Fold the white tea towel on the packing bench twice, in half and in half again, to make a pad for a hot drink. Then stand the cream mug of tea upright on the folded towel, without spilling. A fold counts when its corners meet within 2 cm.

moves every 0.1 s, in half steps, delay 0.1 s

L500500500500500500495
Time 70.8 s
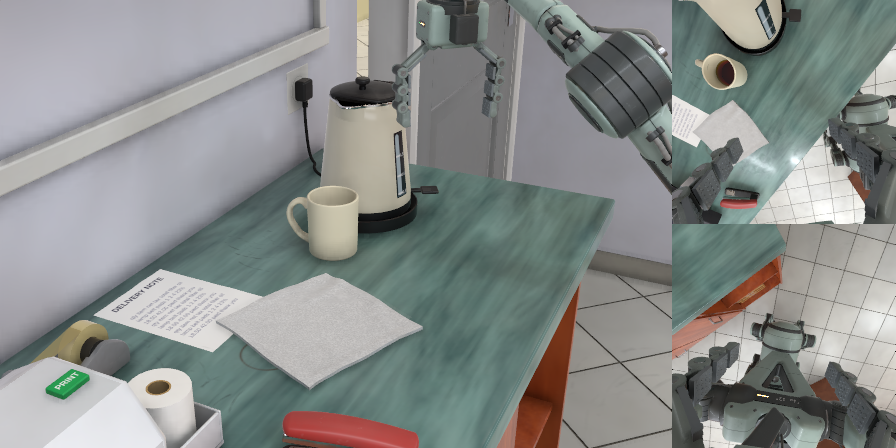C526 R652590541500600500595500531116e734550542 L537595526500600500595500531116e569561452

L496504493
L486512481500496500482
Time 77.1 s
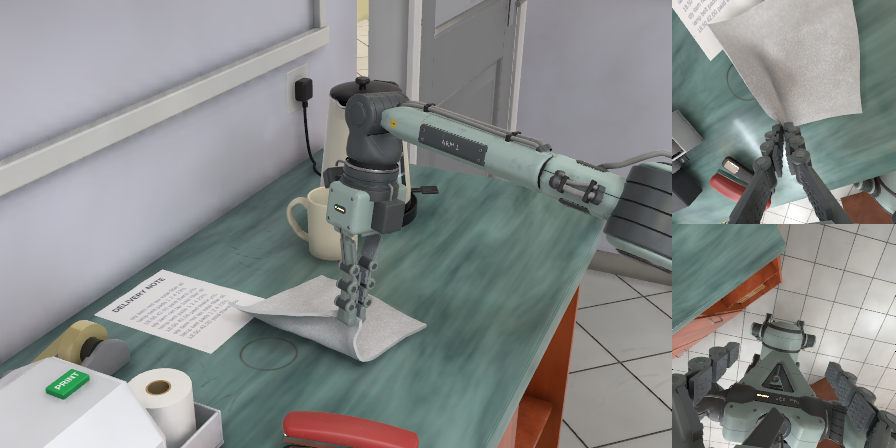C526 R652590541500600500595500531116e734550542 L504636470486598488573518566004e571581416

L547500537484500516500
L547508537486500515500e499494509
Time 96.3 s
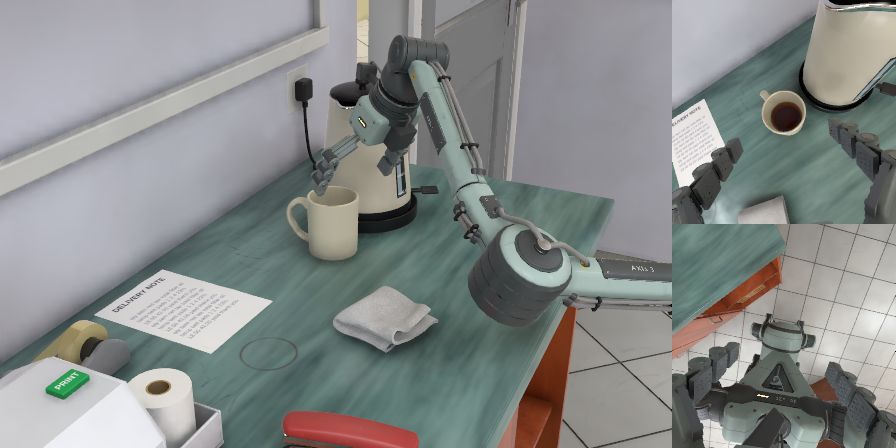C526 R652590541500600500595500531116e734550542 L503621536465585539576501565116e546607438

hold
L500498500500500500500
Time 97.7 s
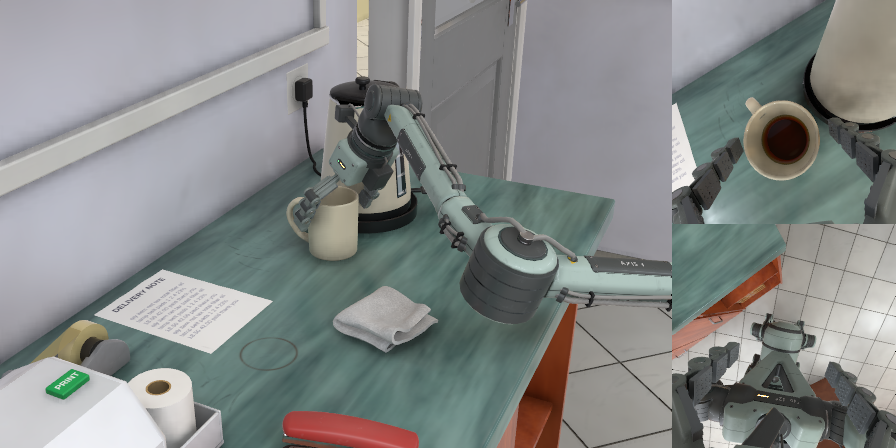C526 R652590541500600500595500531116e734550542 L496639544465585539575500566116e544609442

hold
hold
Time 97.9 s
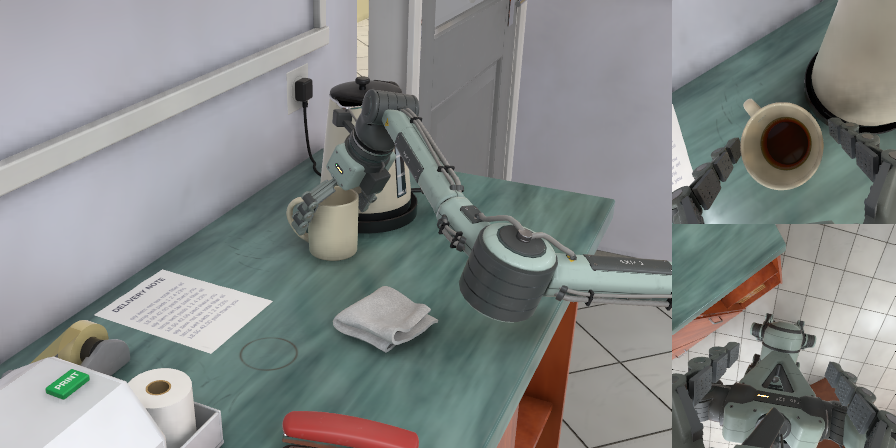C526 R652590541500600500595500531116e734550542 L495642545465585540575500566116e544609443

L502498499500500500460
L500500500500500500460
L500500500500500500460
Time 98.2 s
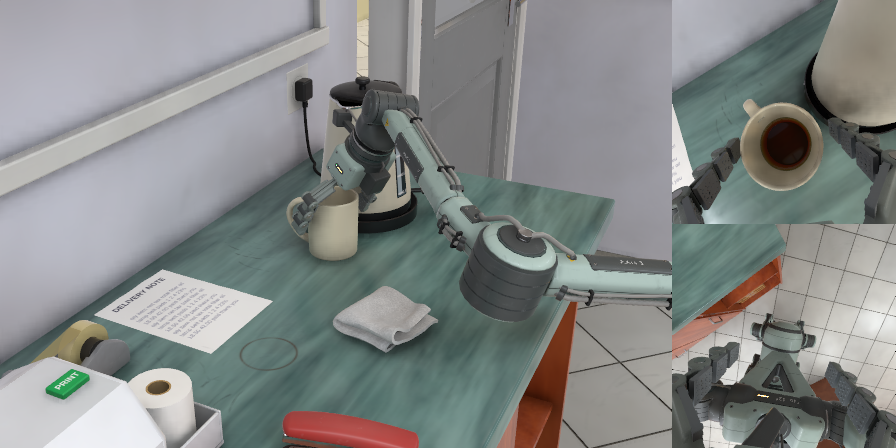C526 R652590541500600500595500531116e734550542 L495641545465585540575500566116e544609443

hold
L500500500500500500460
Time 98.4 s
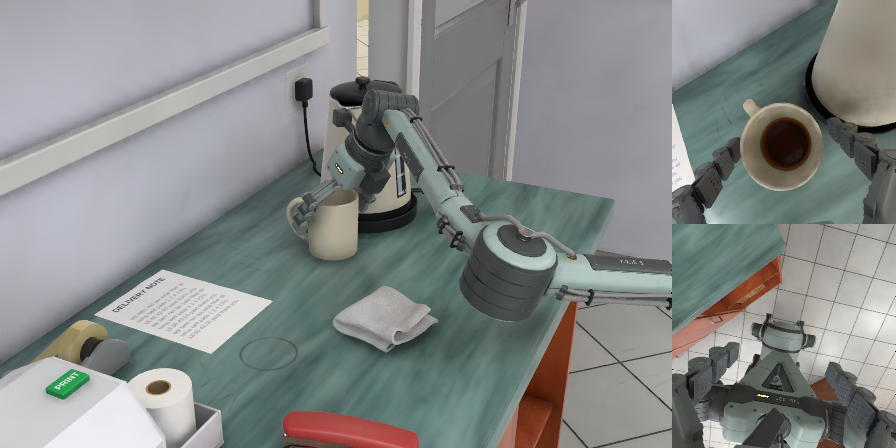C526 R652590541500600500595500531116e734550542 L495641545465585540575500566111e544609443

L500500500500500500462
hold
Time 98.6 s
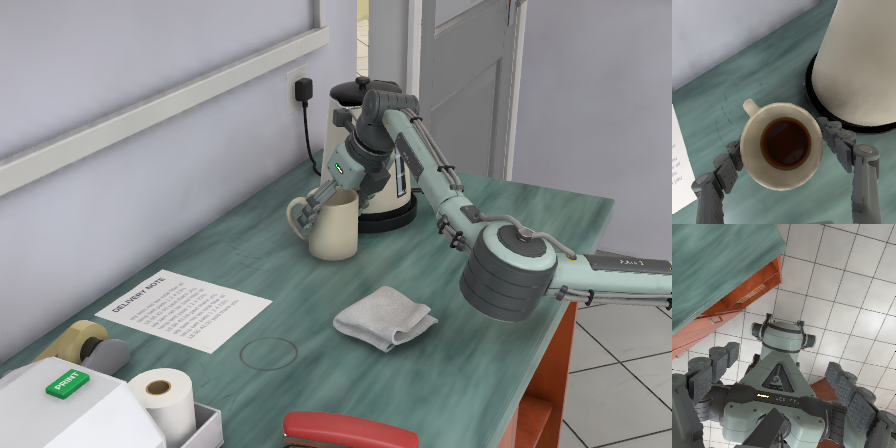C526 R652590541500600500595500531116e734550542 L495641545465585540575500566086e544609443

hold
hold
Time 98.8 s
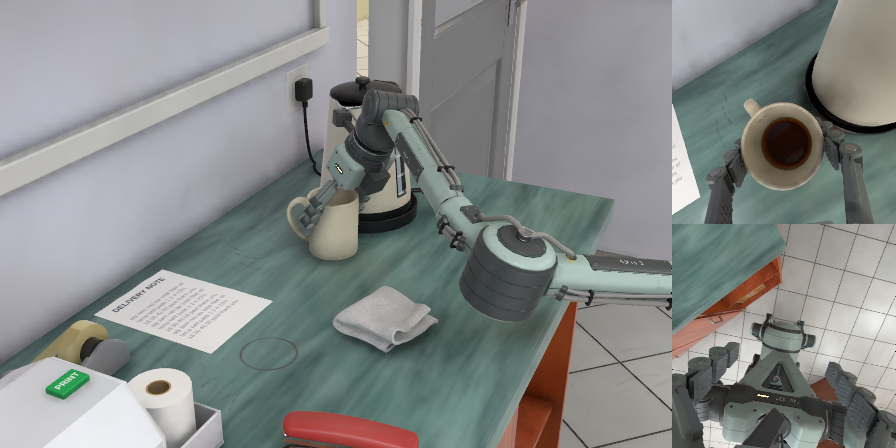C526 R651590541500600500595500531116e734550542 L495641545465585540575500566077e544609443

hold
hold
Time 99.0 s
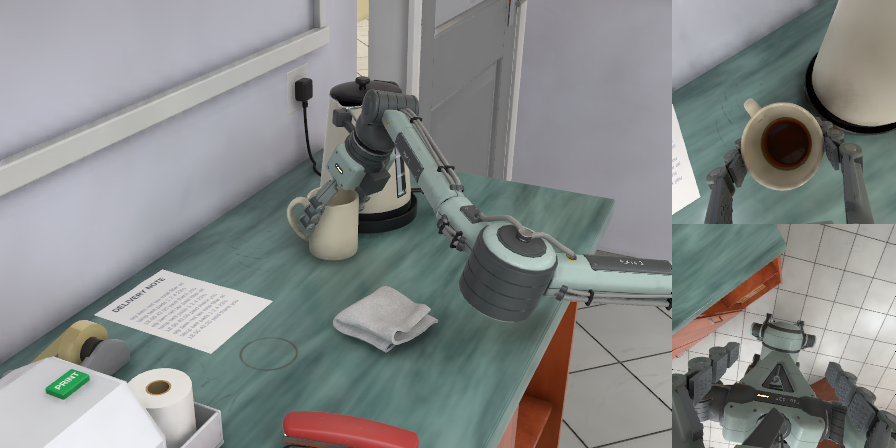C526 R651590541500600500595500531116e734550542 L495641545465585540575500566077e544609443

hold
L500492500
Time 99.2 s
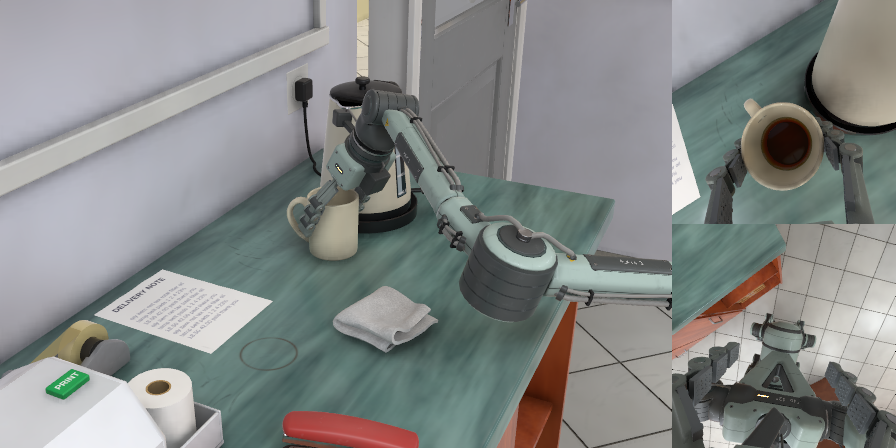C526 R651590541500600500595500531116e734550542 L495641545465585540575500566077e544609443

L500484500
L501468497
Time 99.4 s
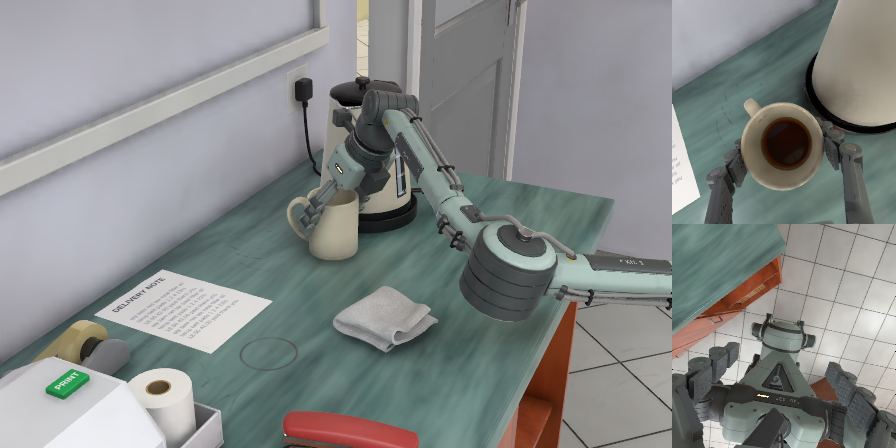C526 R651591541500600500595500531116e734550542 L495641545465585539575500566077e544609443

L505456494
L503452491
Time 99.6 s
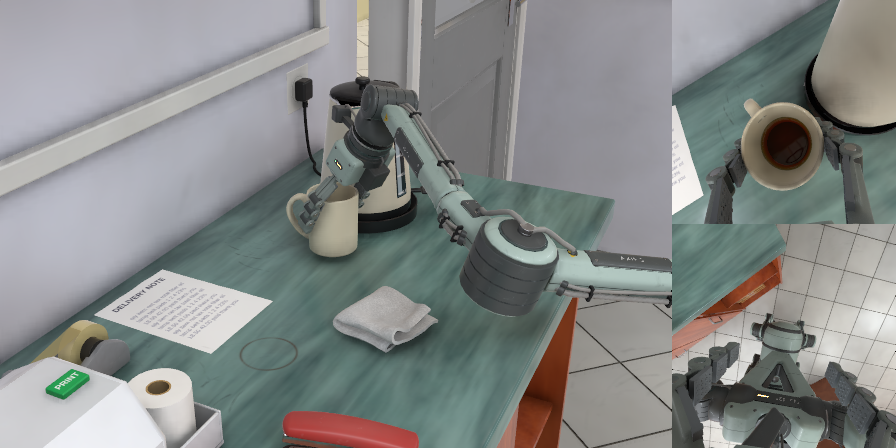C526 R651591541500600500595500531116e734550542 L495639545465585540575500566077e544607443

L505456488
L503466489
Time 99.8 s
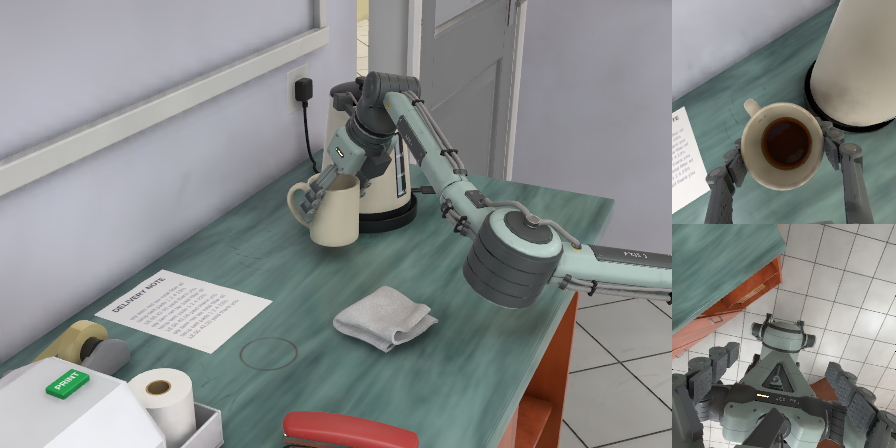C526 R651590541500600500595500531116e734550542 L496634544465585540575500566077e545604443

L503478491
L503490495
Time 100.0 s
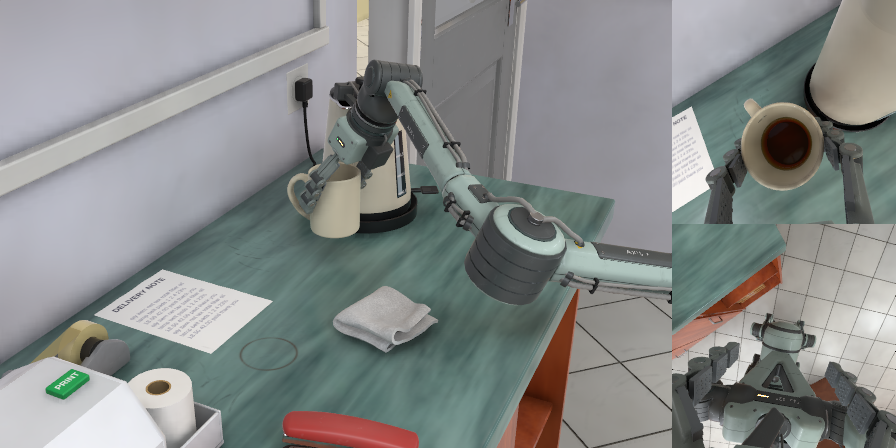C526 R651590541500600500595500531116e734550543 L496630543465585540575500566077e545603442

L502494499
hold
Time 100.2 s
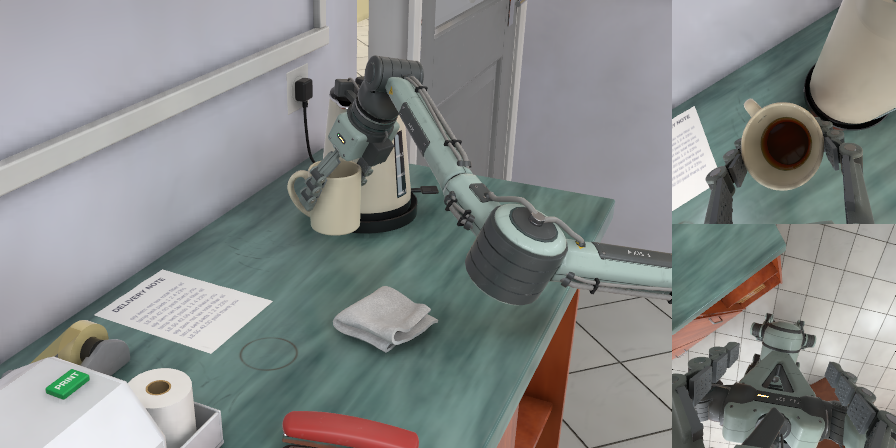C526 R651590541500600500595500531116e734550543 L496629542465585540575500566077e545603442

hold
L503498491
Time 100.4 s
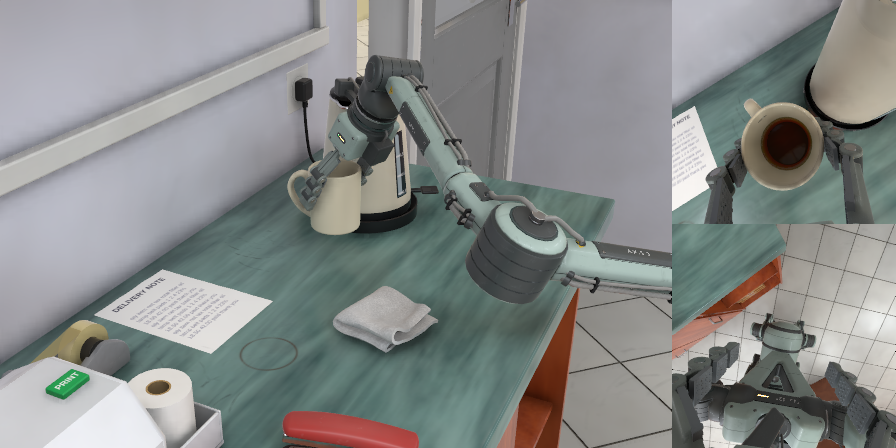C526 R651591541500600500595500531116e734550543 L496629543465585540575500566077e545603442

L507498481
L510498472500498500500
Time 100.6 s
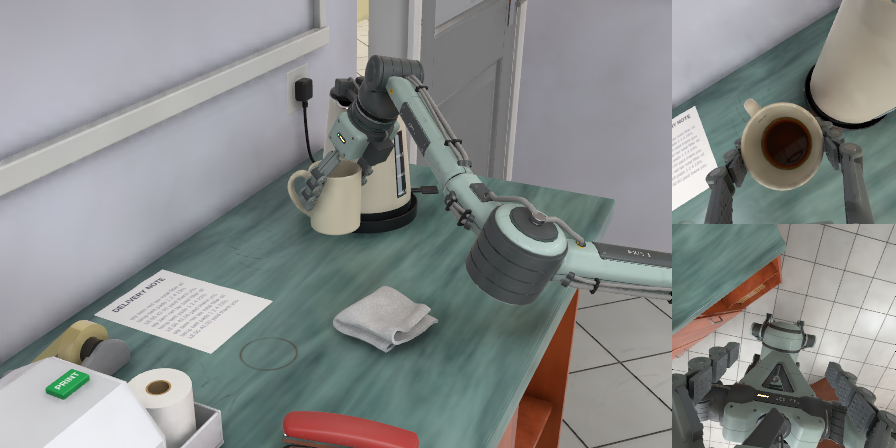C526 R651591541500600500595500531116e734550542 L496629542465585540575500566077e545604442

L513498467500496500500e487576493
L514498466e479626526
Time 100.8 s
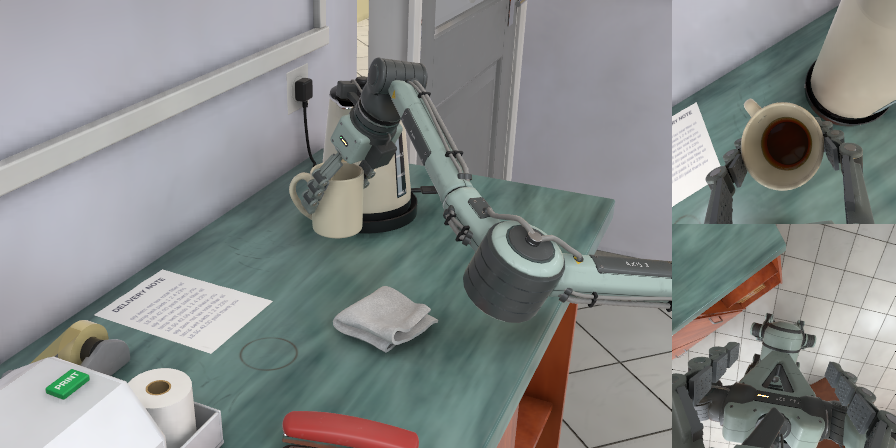C526 R651590541500600500595500531116e734550543 L497629539465585540575500566077e545609440

L518498463e477658568
L518502450497496499500e492630561
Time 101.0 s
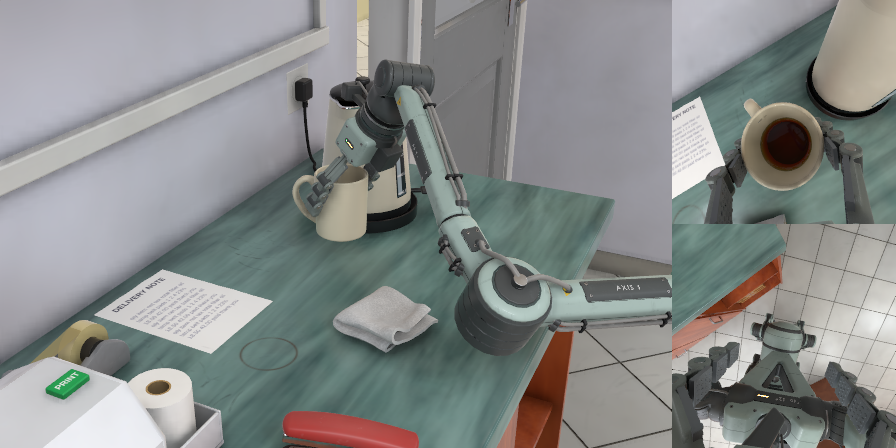C526 R651590541500600500595500531116e734550543 L499628536464584540575500567077e542623443

L521500445498494501500e505574522
L522500436498494501500e509544495
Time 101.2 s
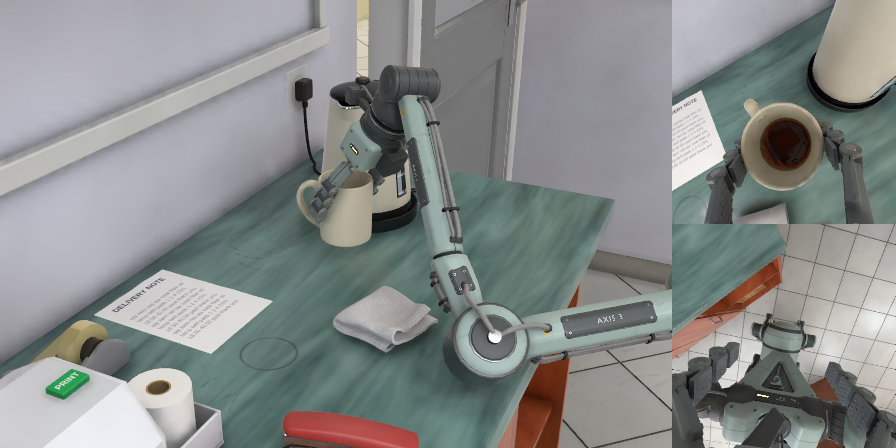C526 R651591541500600500595500531116e734551543 L500629532465584540574499567077e541639450

L501500496499500498500
L500490494503500501500
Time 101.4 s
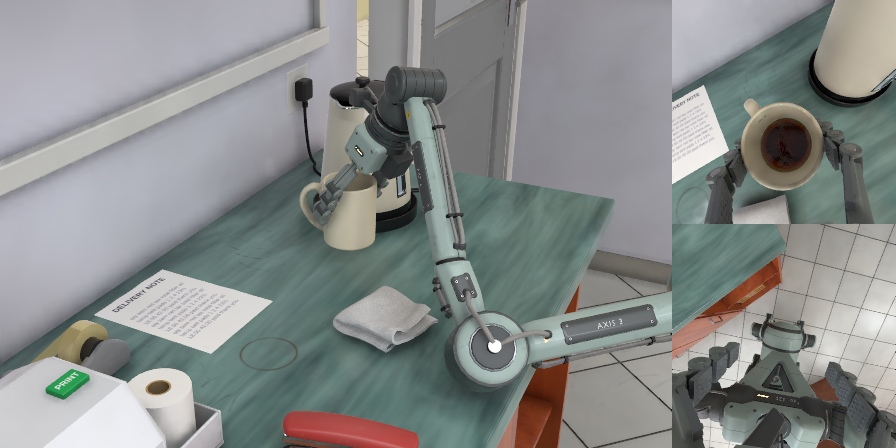C526 R652590541500600500595500531116e734550543 L501629529464585539574500568077e541639450

hold
hold
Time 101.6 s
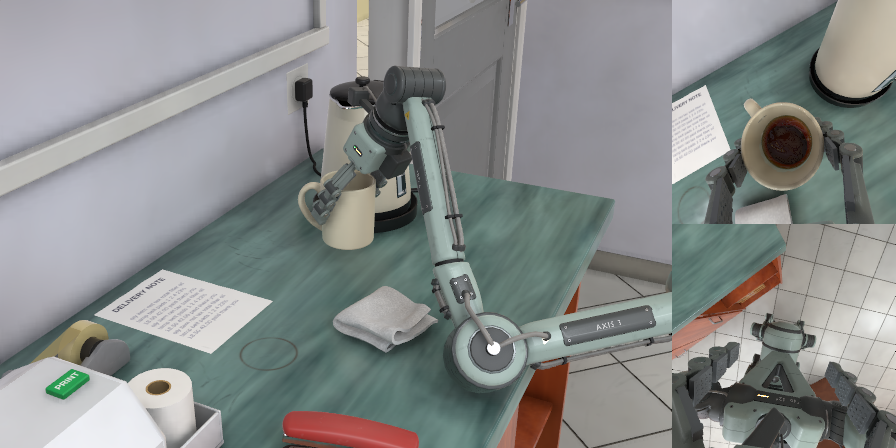C526 R651591541500600500595500531116e734550543 L501628529464584540574500568077e541640451

L500500500
hold
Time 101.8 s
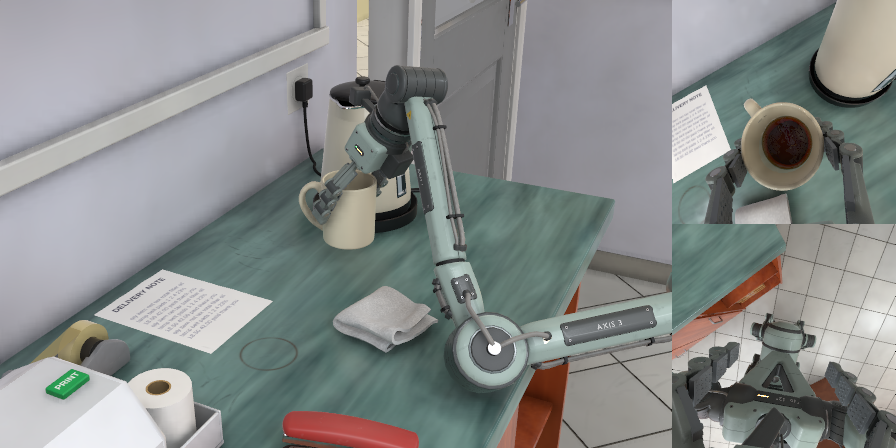C526 R652591541500600500595500531116e734550542 L501628529463584540573500568077e541640451

hold
hold
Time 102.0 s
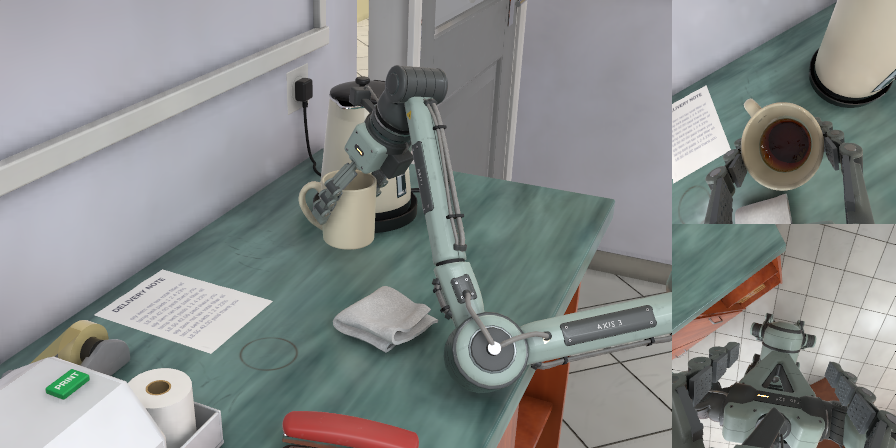C526 R652590541500600500595500531116e734550542 L501628529463584540573500568077e541640451

hold
hold
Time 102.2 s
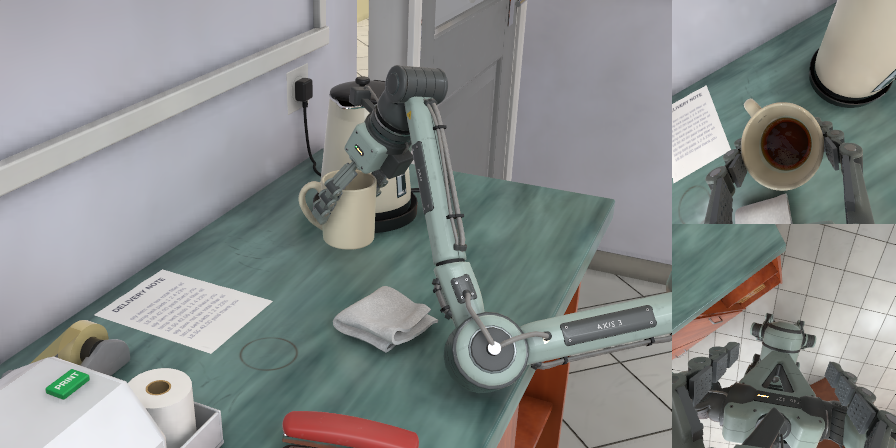C526 R652591541500600500595500531116e734550543 L501628529463584540573500568077e541640451

hold
hold
